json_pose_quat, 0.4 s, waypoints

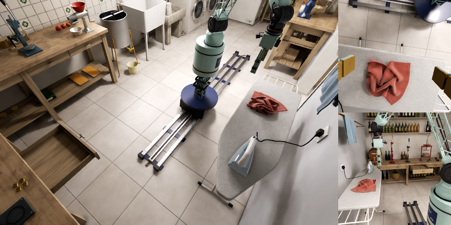R 530 -393 1151, 0 0 -100, 0 100 0, 176. Base. Camera 630 -1603 1864, -37 53 -76, 81 59 2
{"arm": {"position": [0.530, -0.393, 1.151], "rotation": [0.001, 0.000, 1.000, -0.002], "gripper": 0.176}, "base": [0.000, 0.000, 0.000]}

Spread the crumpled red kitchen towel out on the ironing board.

{"arm": {"rotation": [0.000, 0.000, 1.000, 0.000]}, "base": [-0.001, -0.061, 0.000]}
